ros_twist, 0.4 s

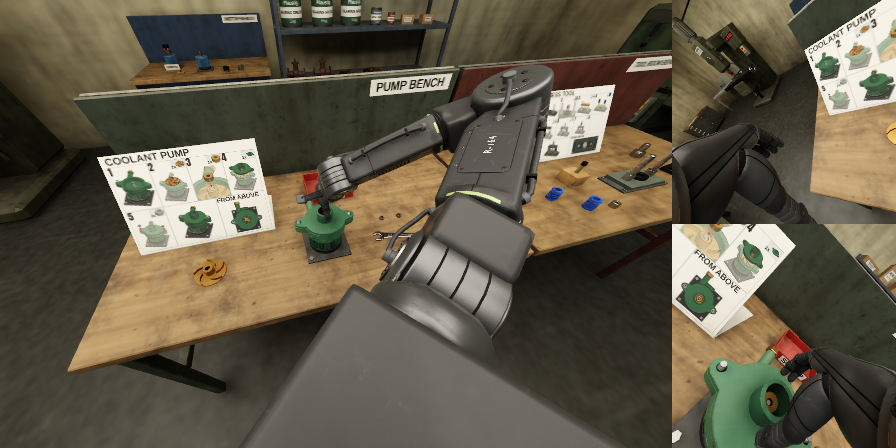R 386 -430 153, 0 -1 -100, 75 -66 0, 67, tips 13 -1 104, 20 79 105, 5 79 105, -8 34 55, -18 33 50. L 559 102 305, 0 0 -100, -100 0 0, 81, tips 13 10 103, 18 -89 104, 3 -90 105, -11 -90 102, -24 -88 86. Base. Head -56 48. Camera 98 -67 599, 38 -56 -74, -83 -56 0

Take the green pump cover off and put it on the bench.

right_twist: {linear: {x: -0.001, y: 0.000, z: -0.031}, angular: {x: 0.00, y: 0.00, z: 0.00}}
right_gripper: {position: 0.060}
right_thumb: {thumb_x: 0.000, thumb_y: 0.002, thumb_z: 0.000}
right_index: {index_x: 0.000, index_y: -0.002, index_z: 0.000}
right_middle: {middle_x: 0.000, middle_y: -0.009, middle_z: 0.000}
right_ring: {ring_x: 0.000, ring_y: 0.000, ring_z: 0.000}
right_little: {little_x: 0.000, little_y: 0.000, little_z: 0.000}
left_twist: {linear: {x: 0.000, y: 0.000, z: 0.000}, angular: {x: 0.00, y: 0.00, z: 0.00}}
left_gripper: {position: 0.081}
left_thumb: {thumb_x: 0.000, thumb_y: 0.000, thumb_z: 0.000}
left_index: {index_x: 0.000, index_y: 0.000, index_z: 0.000}
left_middle: {middle_x: 0.000, middle_y: 0.000, middle_z: 0.000}
left_ring: {ring_x: 0.000, ring_y: 0.000, ring_z: 0.000}
left_little: {little_x: 0.000, little_y: 0.000, little_z: 0.000}
cmd_vel: {linear: {x: 0.000, y: 0.000}, angular: {z: 0.000}}
head: {pan: 0.00, tilt: 0.00}
